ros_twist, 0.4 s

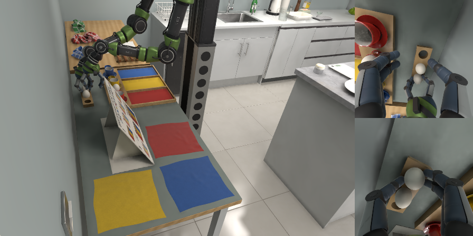R 609 -14 842, 0 0 -100, -79 -61 1, 36, tips 0 -27 145, 12 27 147, -12 26 147. L 551 127 938, 0 0 -100, 99 17 0, 58, tips 0 38 146, 12 -37 147, -12 -36 147. Base. Camera 504 1455 1685, -27 -76 -60, -96 28 8

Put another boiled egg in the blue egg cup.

right_twist: {linear: {x: 0.001, y: 0.002, z: 0.048}, angular: {x: 0.00, y: 0.00, z: 0.00}}
right_gripper: {position: 0.022}
right_thumb: {thumb_x: 0.000, thumb_y: 0.000, thumb_z: 0.000}
right_index: {index_x: 0.000, index_y: 0.001, index_z: -0.002}
right_middle: {middle_x: 0.000, middle_y: 0.002, middle_z: 0.000}
left_twist: {linear: {x: 0.000, y: 0.000, z: 0.000}, angular: {x: 0.00, y: 0.00, z: 0.00}}
left_gripper: {position: 0.058}
left_thumb: {thumb_x: 0.000, thumb_y: 0.000, thumb_z: 0.000}
left_index: {index_x: 0.000, index_y: 0.000, index_z: 0.000}
left_middle: {middle_x: 0.000, middle_y: 0.000, middle_z: 0.000}
cmd_vel: {linear: {x: 0.000, y: 0.000}, angular: {z: 0.000}}
